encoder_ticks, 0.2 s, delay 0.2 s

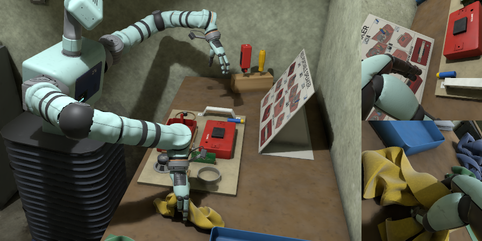R joints 104 62 -104 91 -141 101 -85, 600 -325 28, 0 0 -100, 31 -95 0, 0, tips 20 45 99, 17 74 107, 4 35 104. L joints 80 93 -51 100 130 -74 9, 550 320 202, 0 0 -100, -77 64 0, 81, tips 13 10 103, 18 -89 104, 3 -89 105. Torso joints 156. Base. Camera 834 -1054 769, -27 82 -50, 95 30 -1
3236,2757,860,3081,440,3198,1085,0,20,45,99,17,74,107,4,35,104,2962,3101,1462,3188,3522,1211,2154,81,13,10,103,18,-89,104,3,-89,105,156,0,0,2048

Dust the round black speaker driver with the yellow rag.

3268,2780,857,3104,445,3205,1050,0,14,44,100,18,73,107,4,32,102,2962,3102,1463,3189,3522,1211,2153,81,13,10,103,18,-89,104,3,-89,105,156,0,0,2048
